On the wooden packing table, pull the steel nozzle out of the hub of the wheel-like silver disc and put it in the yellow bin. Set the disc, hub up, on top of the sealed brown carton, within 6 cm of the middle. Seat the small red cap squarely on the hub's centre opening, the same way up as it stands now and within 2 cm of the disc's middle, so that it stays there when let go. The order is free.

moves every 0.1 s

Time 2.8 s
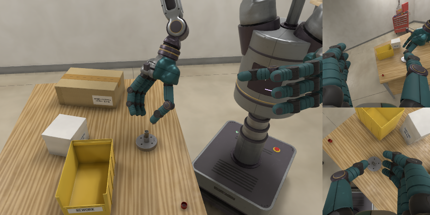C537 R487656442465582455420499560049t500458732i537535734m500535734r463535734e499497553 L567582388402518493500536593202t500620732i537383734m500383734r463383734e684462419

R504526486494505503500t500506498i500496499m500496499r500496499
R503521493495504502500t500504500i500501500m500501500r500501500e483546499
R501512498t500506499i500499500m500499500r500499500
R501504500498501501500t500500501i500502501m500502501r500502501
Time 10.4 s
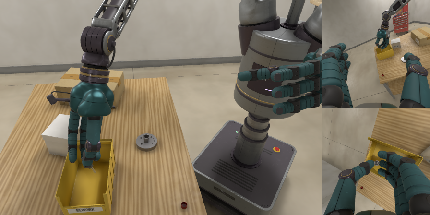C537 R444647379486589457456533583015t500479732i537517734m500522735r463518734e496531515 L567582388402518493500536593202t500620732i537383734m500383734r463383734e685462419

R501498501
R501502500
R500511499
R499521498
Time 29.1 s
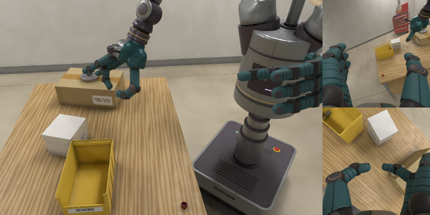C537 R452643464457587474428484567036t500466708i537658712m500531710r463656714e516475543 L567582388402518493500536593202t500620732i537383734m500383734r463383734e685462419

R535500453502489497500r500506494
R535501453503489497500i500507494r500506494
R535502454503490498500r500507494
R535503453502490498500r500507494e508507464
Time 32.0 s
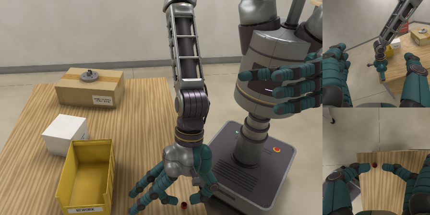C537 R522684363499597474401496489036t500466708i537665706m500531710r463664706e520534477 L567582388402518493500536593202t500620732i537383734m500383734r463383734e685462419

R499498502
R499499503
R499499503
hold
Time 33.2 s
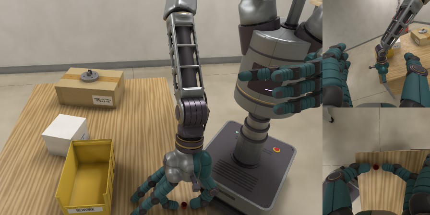C537 R523692364499597474401496489036t500466708i537665706m500531710r463664706e520539476 L567582388402518493500536593202t500620732i537383734m500383734r463383734e685462419

R500501501
hold
hold
R500499502t500504501m500495500
hold
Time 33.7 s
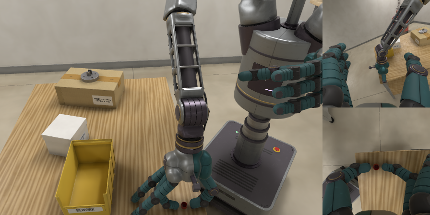C537 R523692364499597474401496489033t500468708i537665706m500529711r463664706e520539476 L567582388402518493500536593202t500620732i537383734m500383734r463383734e685462418

R499498501m500495500
Rt500503500m500495500
Rt500503500m500495500
Rt500503500m500495500
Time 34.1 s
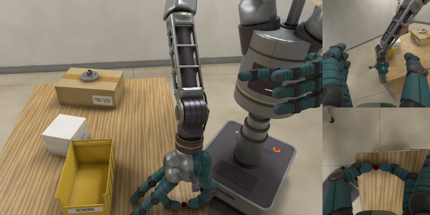C537 R522692364499597474401496489024t500471708i537665706m500524711r463664706e520539476 L567582388402518493500536593202t500620732i537383734m500383734r463383734e685462419

Rt500504500m500495500
Rt500504500m500495500
Rt500504500m500495500
Rt500500499i500499500m500499499r500499501
Rt500501498i500496504m500497497r500493506
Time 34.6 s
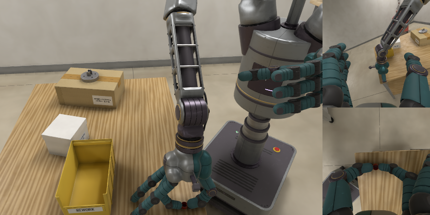C537 R522692364499597474401496489016t500475708i537664707m500519711r463664706e520539476 L567582388402518493500536593202t500620732i537383734m500383734r463383734e685462419

R500493502i500491508m500496497r500490508
R500485502t500503499i500490508m500495498r500490508
R499475503500502500500i500490508r500490508
R498469506500504500500i500490507r500490507
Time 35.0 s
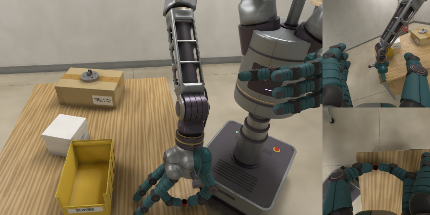C537 R522687364498596474401496490016t500474708i537653716m500519710r463653715e520535477 L567582388402518493500536593202t500620732i537383734m500383734r463383734e685462419

R492463512500505500500i500489507r500489507e496473511
R487460519501506499500i500489507r500489507e494468517
R480459528501507499500i500489507r500489507
R476460534501508499500i500490506r500491506
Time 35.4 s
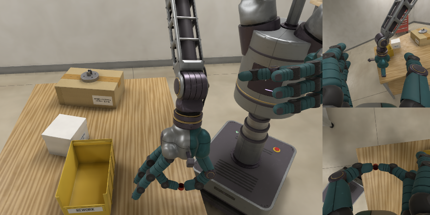C537 R518672371496596473400495499016t500474708i537641724m500519710r463640724e518519484 L567582388402518493500536593202t500620732i537383734m500383734r463383734e685462419

R472465539501508499500i500492505r500492505
R470469541501508499500
R468473544502508499500i500496501
R468475544502508499500
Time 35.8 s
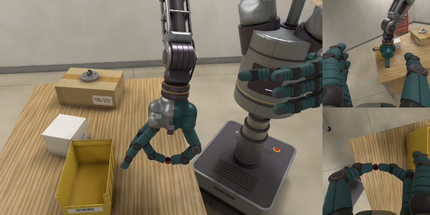C537 R506659388493596473401496511016t500474708i537633729m500519710r463632729e514504498 L567582388402518493500536593202t500620732i537383734m500383734r463383734e685462418

R467477545502508499500e491479532
R467479546502508500500
R467480546501508500500
R467483547502508499500
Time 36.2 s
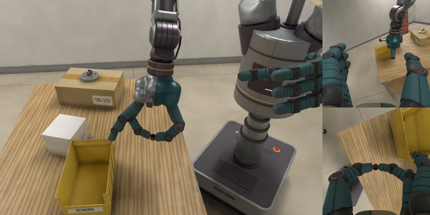C537 R493650406490596474403495522016t500475708i537631728m500519710r463632729e512493513 L567582388402518493500536593202t500620732i537383734m500383734r463383734e685462418

R466484547502508499500
R466485546501508499500
R466486547501508500500
R466487547501508500500
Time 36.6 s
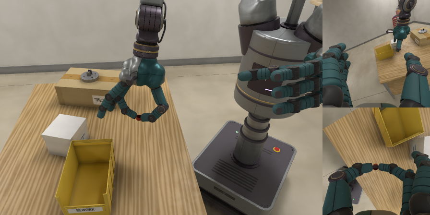C537 R479645425487596476406496533016t500475708i537631728m500519710r463632729e510486528 L567582388402518493500536593202t500620732i537383734m500383734r463383734e685462418

R467488547501508500500e498491528
R467489547501509499500e499492527
R467490547501508500500
R466491547501508500500
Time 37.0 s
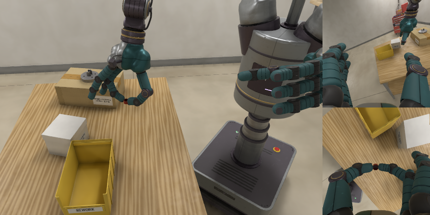C537 R465640445485596478410496544016t500475708i537631728m500519710r463632729e510481542 L567582388402518493500536593202t500620732i537383734m500383734r463383734e685462418

R467491547501508500500
R467492547501509500500
R467492547501509500500
R467494547501508500500
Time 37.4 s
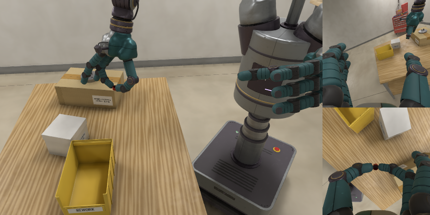C537 R452638464482596480417496555016t500475708i537631728m500519710r463632729e511479554 L567582388402518493500536593202t500620732i537383734m500383734r463383734e685462418

R467494547501508500500
R466495548500508500500
R466496547500509500500e499503519
R467497547500508501500e498504516
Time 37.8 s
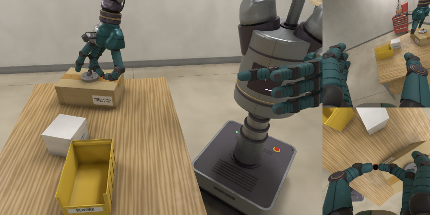C537 R438636484481597482424497564016t500475708i537631728m500519710r463632729e511480564 L567582388402518493500536593202t500620732i537383734m500383734r463383734e685462418

R467498546501508501500e497505515
R467498547501508501500e496507516
R467501547500509501500e495510516
R468503547500509501500e494512515
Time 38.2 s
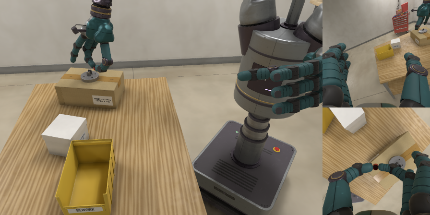C537 R424637504479597485431496573016t500475708i537631728m500519710r463632729e510482572 L567582388402518493500536593202t500620732i537383734m500383734r463383734e685462419

R469505545500508501500e492513513
R471507542501508501500
R475510536501507501500
R481513528501506501500
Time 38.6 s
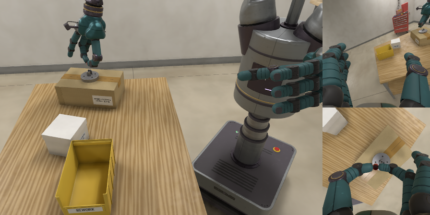C537 R412641521478597487440497580016t500475708i537631728m500519710r463632729e507488579 L567582388402518493500536593202t500620732i537383734m500383734r463383734e685462418

R488514519500504502500
R494513510500503502500
R499507504
hold
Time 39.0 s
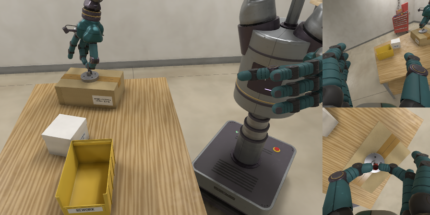C537 R408647527477597488444497582016t500475708i537631728m500519710r463632729e504492580 L567582388402518493500536593202t500620732i537383734m500383734r463383734e685462418

R501497500
hold
hold
R501503501
